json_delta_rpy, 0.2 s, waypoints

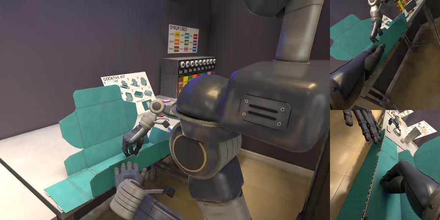R 534 49 896, 1 11 -99, 5 99 11, 0, tips 13 48 122, 21 48 125, 3 48 124, -13 51 122, -28 53 109. L 364 168 885, 35 -22 -91, -77 50 -41, 30, tips 56 -104 74, 27 -143 97, 4 -154 101, -16 -145 97, -40 -123 85. Base. Camera -110 499 1368, 68 -66 -31, -69 -72 4

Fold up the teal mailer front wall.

{"right": {"position": {"x": -3.1, "y": -2.5, "z": -14.3}, "rotation": {"roll": -1.1, "pitch": 0.5, "yaw": 0.3}, "thumb": {"thumb_x": 5.5, "thumb_y": 19.0, "thumb_z": -9.5}, "index": {"index_x": -2.0, "index_y": -11.9, "index_z": -6.0}, "middle": {"middle_x": 2.0, "middle_y": -5.0, "middle_z": -2.5}, "ring": {"ring_x": 0.0, "ring_y": 0.8, "ring_z": 0.0}, "little": {"little_x": 0.1, "little_y": 0.0, "little_z": 0.0}}, "left": {"position": {"x": 16.6, "y": 3.7, "z": -1.5}, "rotation": {"roll": 1.1, "pitch": 2.4, "yaw": 0.6}, "thumb": {"thumb_x": 0.0, "thumb_y": -0.7, "thumb_z": 0.4}, "index": {"index_x": 0.0, "index_y": -0.2, "index_z": 0.7}, "middle": {"middle_x": -0.1, "middle_y": 0.4, "middle_z": 0.4}, "ring": {"ring_x": -5.5, "ring_y": -3.2, "ring_z": -5.7}, "little": {"little_x": -0.4, "little_y": 0.2, "little_z": 0.0}}, "base": {"forward": 0.1, "left": 0.0, "turn_left": 0.0}}
